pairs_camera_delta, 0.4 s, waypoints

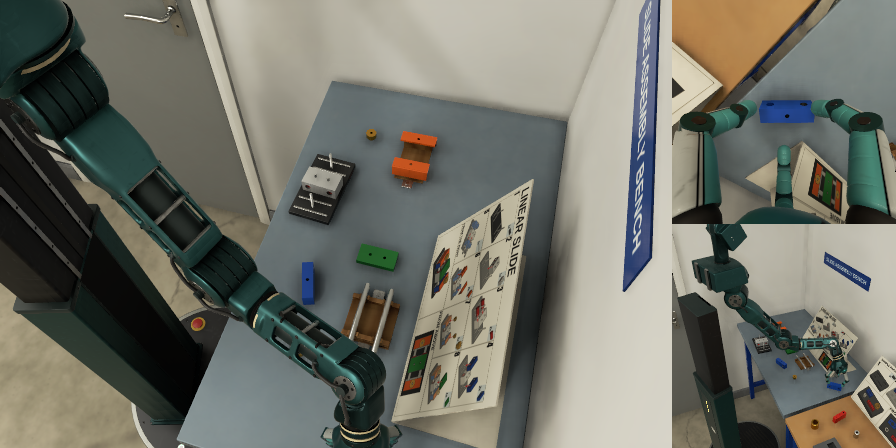R 45 401 995, 6 53 84, -2 -85 53, 73, tips 0 -45 152, 39 22 153, -39 22 153. Base. Camera 1128, -6 -54 -84

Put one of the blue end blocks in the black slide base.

position x=+0 y=-1 z=+1 rotation rx=-0.4 ry=+0.0 rz=-0.1 grip=+1 thumb thumb_x=+0 thumb_y=+0 thumb_z=+0 index index_x=+0 index_y=+0 index_z=+0 middle middle_x=+0 middle_y=+0 middle_z=+0 | base forward=+0 left=+0 turn_left=+0.0
